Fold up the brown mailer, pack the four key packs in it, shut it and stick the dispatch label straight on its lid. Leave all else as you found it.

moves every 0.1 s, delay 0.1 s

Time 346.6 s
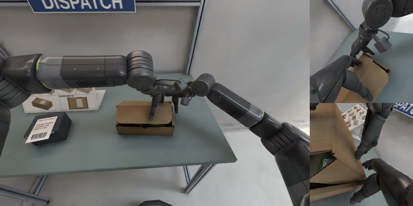C544 R515612361486598510419482557096t515488623i521606624m504607625r488607622l472605602e601587296 L502591335496599489465489407096t515512623i522396625m504394625r487393622l472397603e417537300 E496540

hold
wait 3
R500499499 Li501500500
hold
R500499499
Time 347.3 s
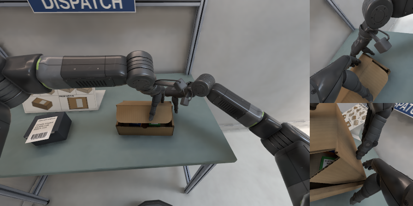C544 R515612361486598510419482556096t515488623i521606624m504607625r488607622l472605602e601587296 L502591335496599489465489407096t515512623i521394624m504394625r487393622l472397603e417537300 E496540

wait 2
Li500502500
hold
Li500503501
Li500507503
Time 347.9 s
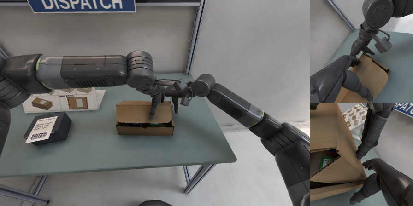C544 R515612361485598510419482557096t515488623i521606624m504607625r488607622l472605602e601587296 L502591335496599489465488407096t515512623i521394623m504394625r487393622l472397603e417537300 E496540

Li500508503
Li500507502
hold
L499500497500500500500
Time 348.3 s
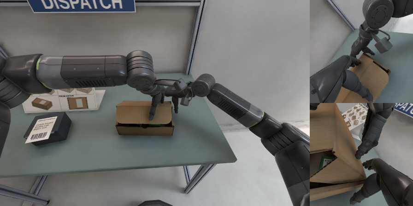C544 R515612361485598510419482557096t515488623i521606624m504607625r488607622l472605602e601587296 L502591335496599489465489407096t515512623i521397625m504394625r487393622l472397603e417537300 E496540

L499502495502500499500
L498504495504500499500t500498501i500507502m500502500r500502500l501500500
L498505497505500498500i500509502
L498506499506500498500t500496501i500506502m500504500r500504500l500502501
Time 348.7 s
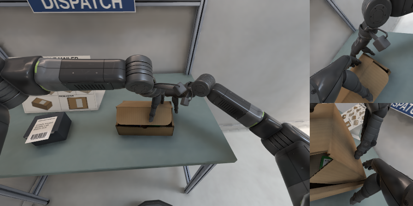C544 R515612361485598510419482556096t515488623i521606624m504607625r488607622l472605602e601587296 L502592334497600493465493407096t515511623i521397625m504395625r488394622l472397603e416537300 E496540

L498506499506500498500t500493502i500504501m500501500r500507500l500505503
L498505499507500497500t499489503i500504501
L497505500508499497500e493503498
L496505500508499497500e495503498
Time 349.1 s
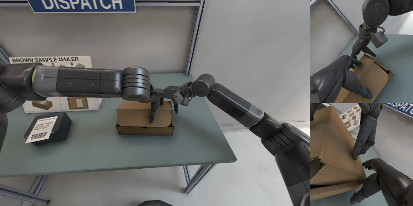C544 R515612361485598510419482557096t515488623i521606624m504607625r488607622l472605602e601587296 L502594335501600503465504406092t515506625i522402627m504397625r488401622l472402605e414539300 E496540

L496503500508500497500i499501500e494505498
L496502500508500497500t500496501e493506498
L496502501508500497500e494505498
L497502501508500497500i500497499e496508499
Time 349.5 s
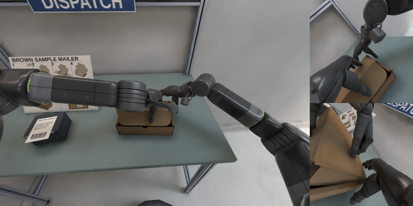C544 R515612361485598510419482557096t515488623i521606624m504607625r488607622l472605602e601587296 L501595336506599515466516407086t516503626i521407628m504396625r488402622l472402606e411541299 E496540

L497503502507500497500
L497503502507500497500
R499499499 L500499498499500500500
L501498497
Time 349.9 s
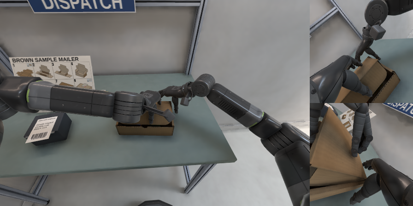C544 R515612361486598510419482557096t515488623i521606624m504607625r488607622l472605602e601587296 L500597337509597524467525409085t516503626i521407628m504396625r488402622l472402606e409544298 E496540

R500499499
Lt500498500i500497499
hold
L499500499501500500500
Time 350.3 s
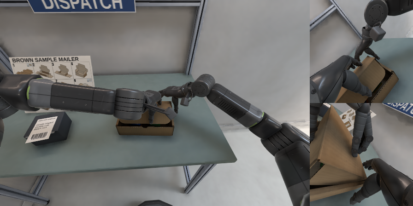C544 R515612361486598510419482556096t515488623i521606624m504607625r488607622l472605602e601587296 L501596336508598520466522408086t515502626i520406627m504396625r488402622l472402606e409543299 E496540

L498502500505500499500
L498504501509500497500i501498499m500501500r500501500
L498504501507500497500
hold
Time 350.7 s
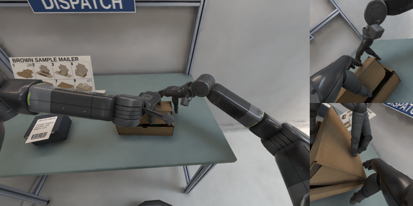C544 R515612361485598510419482556096t515488623i521606624m504607625r488607622l472605602e601587296 L500597337510595528467530410085t516503625i521408628m504397625r488402622l472402606e408546299 E496540

L499499501
L500499499
Lt499497500
hold
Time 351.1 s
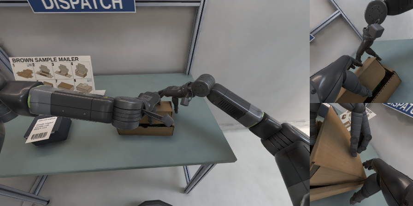C544 R515612361486598510419482557096t515488623i521606624m504607625r488607622l472605602e601587296 L500597337511595529467531411084t516502625i521408628m504397625r488402622l472402606e408547298 E496540

hold
Lt500497501m500501500r500501500l500501500
Li500497499
L499500500
L499500501
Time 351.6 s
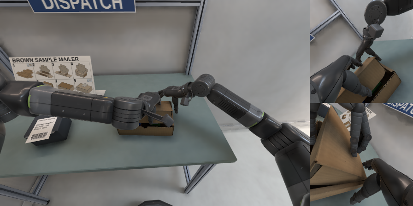C544 R515612361486598510419482556096t515488623i521606624m504607625r488607622l472605602e601587296 L500597337511595529467531411084t516502626i521408628m504398625r488403622l473403606e408547298 E496540

hold
Lt499497500i500496498
hold
Li500496498
hold
L499501500
